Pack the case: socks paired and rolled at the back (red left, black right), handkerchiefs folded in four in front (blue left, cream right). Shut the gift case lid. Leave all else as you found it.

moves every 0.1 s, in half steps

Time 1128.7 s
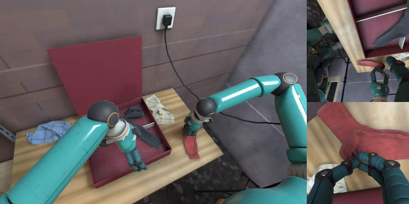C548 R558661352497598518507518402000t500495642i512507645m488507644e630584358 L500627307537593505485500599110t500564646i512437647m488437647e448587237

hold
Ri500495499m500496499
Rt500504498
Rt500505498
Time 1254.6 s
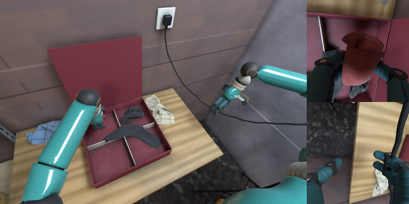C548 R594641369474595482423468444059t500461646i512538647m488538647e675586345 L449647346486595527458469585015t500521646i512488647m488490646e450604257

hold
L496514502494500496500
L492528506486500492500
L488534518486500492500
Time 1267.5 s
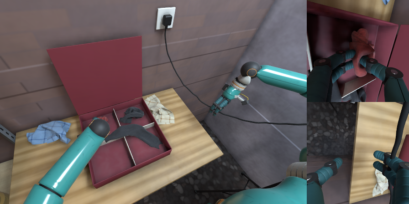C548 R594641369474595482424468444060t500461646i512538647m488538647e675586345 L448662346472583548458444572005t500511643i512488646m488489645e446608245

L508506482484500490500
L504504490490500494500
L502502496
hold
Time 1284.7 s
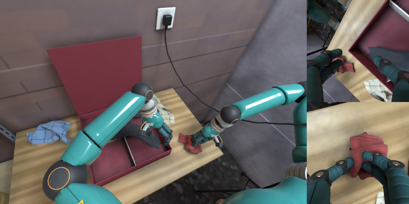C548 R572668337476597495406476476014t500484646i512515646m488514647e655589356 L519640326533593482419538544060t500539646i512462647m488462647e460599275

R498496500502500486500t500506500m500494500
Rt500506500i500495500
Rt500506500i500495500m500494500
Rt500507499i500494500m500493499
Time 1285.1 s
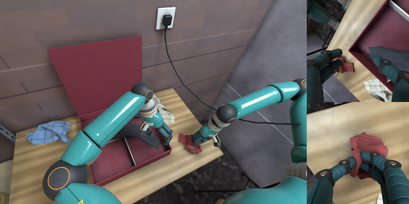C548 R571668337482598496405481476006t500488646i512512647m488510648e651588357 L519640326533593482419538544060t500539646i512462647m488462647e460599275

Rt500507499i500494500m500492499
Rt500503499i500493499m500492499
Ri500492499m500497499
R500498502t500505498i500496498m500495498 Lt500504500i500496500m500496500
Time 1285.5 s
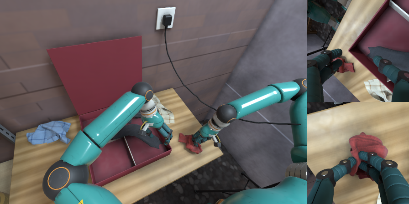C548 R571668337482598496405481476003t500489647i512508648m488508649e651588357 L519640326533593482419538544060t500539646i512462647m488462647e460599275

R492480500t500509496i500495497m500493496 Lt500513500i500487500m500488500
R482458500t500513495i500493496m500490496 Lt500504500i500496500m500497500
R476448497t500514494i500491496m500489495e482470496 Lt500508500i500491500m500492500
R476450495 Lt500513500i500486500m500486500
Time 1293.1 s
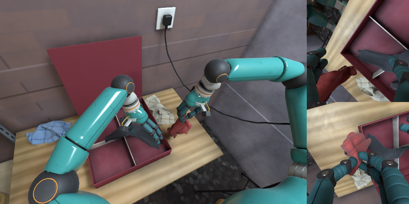C548 R544622341481598496405481476000t500490647i512508647m488507648e629568351 L504634326533593482419538544120t500570645i512432646m488433646e456596269

R524526501500500504500
R524530501498500504500
R522528498498500504500
R522528498
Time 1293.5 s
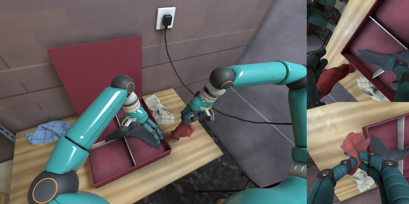C548 R549628341479598495405478476000t500490647i512508647m488507648e635571353 L504634326533593482419538544120t500570645i512432646m488433646e456596269

R524526499500500504500
R524528499498500504500
R524528501498500504500
R524528503
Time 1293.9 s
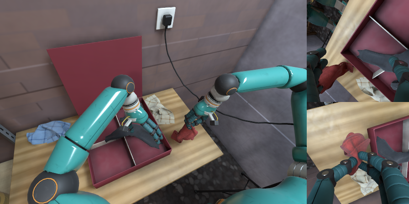C548 R554634340476597494406475477000t500490647i512508647m488507648e642575354 L504634326533593482419538544120t500570645i512432646m488433646e456596269

R524528501500500504500
R524528501500500504500
R522528500498500504500
R520528502498500504500
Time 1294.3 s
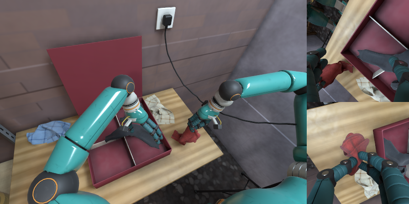C548 R559640341473596494407472477000t500490647i512508647m488507648e648578354 L504634326533593482419538544120t500570645i512432646m488433646e456596269

R520528500498500506500
R520528500498500506500
R520528500498500506500e528508493
R518528500e526508495
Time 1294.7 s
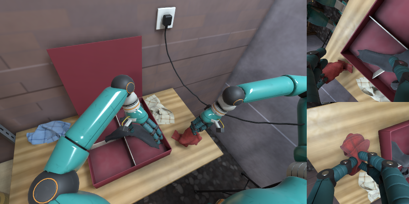C548 R563646341469595492408468477000t500490647i512508647m488507648e655581353 L504634326533593482419538544120t500570645i512432646m488433646e456596269

R518526498500500504500
R518526500500500506500
R520528500498500506500
R520528502498500506500
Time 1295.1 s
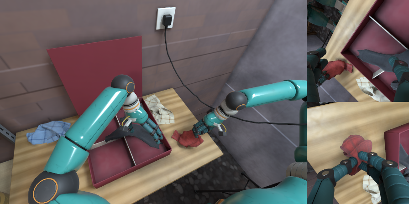C548 R568652341465593491409464477000t500490647i512508647m488507648e660585353 L504634326533593482419538544120t500570645i512432646m488433646e456596269

R520528502
R520528500500500504500
R518526502498500506500
R518522502498500506500
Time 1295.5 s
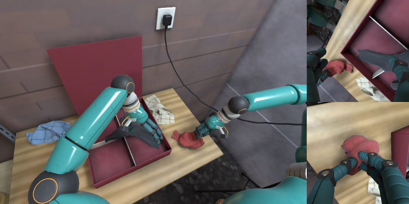C548 R572658341462592491411461478000t500491647i512508647m488507648e666588351 L504634326533593482419538544120t500570645i512432646m488433646e456596269

R518520502500500504500
R518520502500500504500
R518520504498500504500
R520520504498500504500
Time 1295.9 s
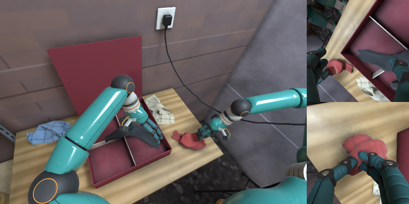C548 R575662342459591490412458478000t500491647i512508647m488507648e671590349 L504634326533593482419538544120t500570645i512432646m488433646e456596269

R520518504
R520518504
R520518504
R520518504
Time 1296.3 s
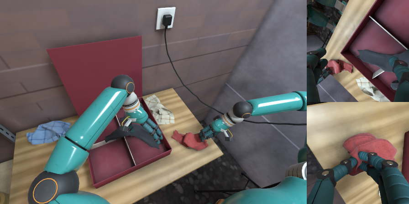C548 R580666343458590490412457478000t500491647i512508647m488508648e675592347 L504634326533593482419538544120t500570645i512432646m488433646e456596269

R522518504
R522514504
R514508504
hold
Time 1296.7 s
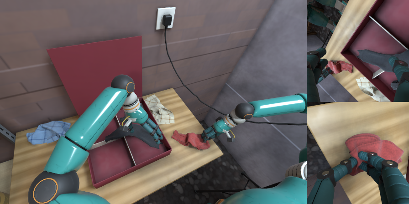C548 R583669344458590490412457478000t500491647i512508647m488508648e679593344 L504634326533593482419538544120t500570645i512432646m488433646e456596269

R500502500
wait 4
R496498498t500511495i500492497m500490496
R494496498502500498500t500507497i500495498m500494497
R492490498502502494500t500495498i500506499m500506498
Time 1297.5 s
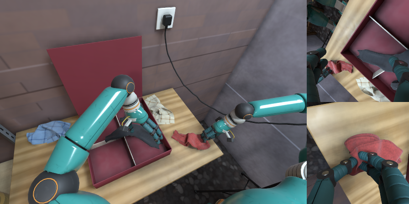C548 R583669343459591490412458478000t500490647i512508647m488508648e678593345 L504634326533593482419538544120t500570645i512432646m488433646e456596269

R492482498502504490500t500499499i500502500m500502499e480486512
R492480498502506490500t500490499i500510500m500511499e480482510
R494480498502506490500t500494500i500505500m500506500
R494480496502504490500t500489500i500511500m500511500
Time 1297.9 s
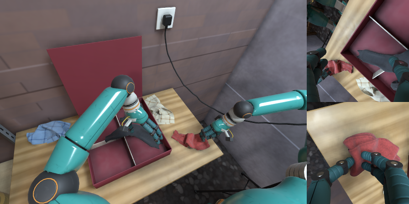C548 R581665343465594493409465481015t500483645i512515647m488516646e674590347 L504634326533593482419538544120t500570645i512432646m488433646e456596269

R492478496502504490500t500497500i500504500m500503500
R486486494500508486500t500492500i500509500m500508500
R480494492502510482500t500497500i500504500m500504500
R476496491502510482500t500494500i500507500m500507500
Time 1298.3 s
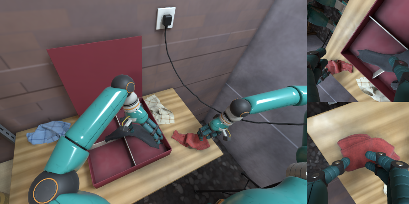C548 R579662342475597496404475485031t500475646i512523647m488523647e666587351 L504634326533593482419538544120t500570645i512432646m488432646e456596269

R476494491502510482500t500497500i500503500m500504500
R478494492502510480500t500496500i500504500m500504500
R480496492502510482500t500497500
R488498494502506488500m500502500
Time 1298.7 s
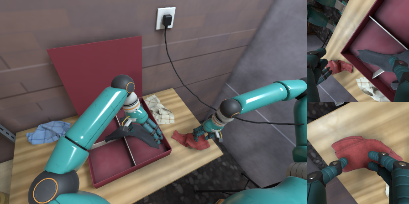C548 R575661340487599499401487491038t500472646i512527647m488527647e652585355 L504634326533593482419538544120t500570645i512432646m488433646e456596269

R496500498500502496500
hold
hold
R500508502500500496500
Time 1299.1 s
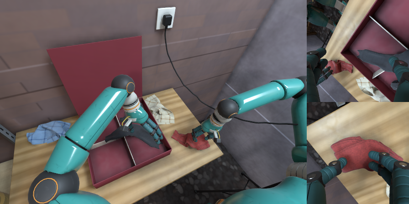C548 R574661340490599499401490493041t500470646i512528647m488529647e650584356 L504634326533593482419538544120t500570645i512432646m488432646e456596269

R498514502500500490500
R494516502500500488500
R494516502502500488500
R496518504502500488500
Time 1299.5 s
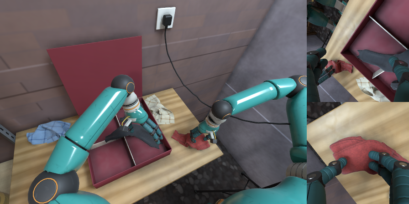C548 R573663340497600500400497493041t500470646i512528647m488529647e644585357 L504634326533593482419538544120t500570645i512432646m488432646e456596269

R498518504500500488500
R498516502500500490500
R496514500500500490500
R496514500502500492500
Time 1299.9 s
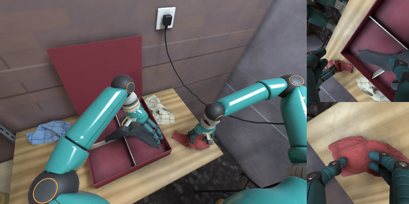C548 R573667341506600500400506493041t500470646i512528647m488529647e638586359 L504634326533593482419538544120t500570645i512432646m488432646e456596269

R498516500502500494500
R498510500500500496500e486498500
hold
Ri500501500
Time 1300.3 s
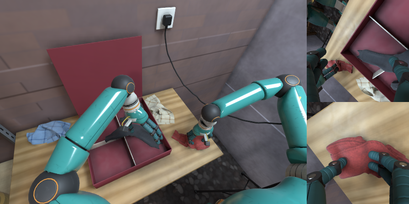C548 R572669341509600501401509493040t500470646i512528647m488528646e635586359 L504634326533593482419538544120t500570645i512432646m488433646e456597270

hold
Rm500502501
R504504500500500498500t500501500i500499500m500500501
R508504502500500496500t500505499i500496499m500497500
R512502502500500494500t500510498i500493499m500493499
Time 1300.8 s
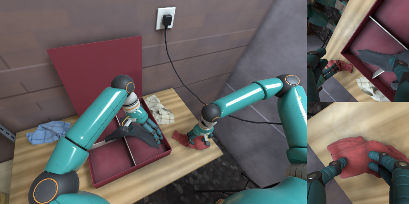C548 R573669341510600501401510493040t500471646i512528647m488528646e635586359 L504634326533593482419538544120t500570645i512432646m488432646e456597269

R512502502500500492500t500511497i500491498m500491498
R512502500t500510497i500492498m500492498
R512500500498500500500t500507498i500493499m500493499
R510500500498500504500t500505499i500495499
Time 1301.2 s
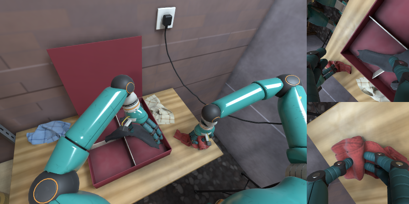C548 R575669341513599501401513493018t500483642i512518645m488519644e636586359 L504634326533593482419538544120t500570645i512432646m488433646e456597269

Rt500504500i500496500m500495500
Rt500504500i500496500
Rt500504500i500496500m500496500
Rt500504499i500495499m500496499
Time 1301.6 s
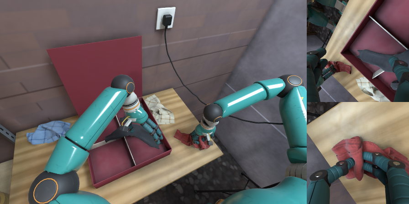C548 R576669341512599501401512493010t500487643i512514645m488515645e637586359 L504634326533593482419538544120t500570645i512432646m488432646e456597269

Rt500505499i500495499m500495499
Rm500495499
Ri500496499
Rt500505499i500495499m500495499
hold
Rt500506498i500495499
R500496500500500504500i500494499m500495499
R498490500500500514500t500506498i500494498
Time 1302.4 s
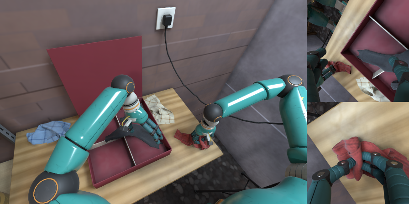C548 R576669341511599501401511493007t500488644i512512646m488512645e638586359 L504634326533593482419538544120t500570645i512432646m488433646e456597269

R496486502500500522500t500507498
R498486502499500524500i500494498m500494498
R498486500497500524500
R496486498497500524500t500507497i500493498
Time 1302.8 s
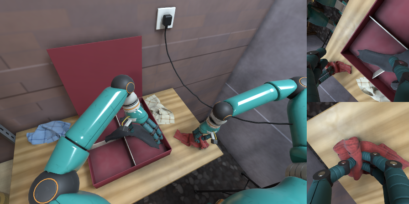C548 R575666341493600500400493493006t500489644i512512646m488512646e649586357 L504634326533593482419538544120t500570645i512432646m488432646e456597269

R496486500497500524500m500494498
R494488500497500526500
R492488500497500528500t500507497e548502483
R492488502499500528500
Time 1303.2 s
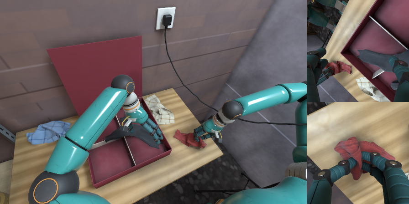C548 R573663341474597498404474493005t500489644i512512646m488511646e659588354 L504634326533593482419538544120t500570645i512432646m488433646e456596269

R494488502499500528500
R494490500497500526500m500494498
R492492500497500528500
R490496500497500532500
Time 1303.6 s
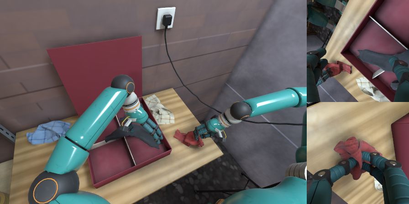C548 R571660341455589497411455494005t500489644i512512646m488511646e669590350 L504634326533593482419538544120t500570645i512432646m488432646e456596269

R492498500497500532500
R494498500497500532500
R494498500497500526500i500493497
hold
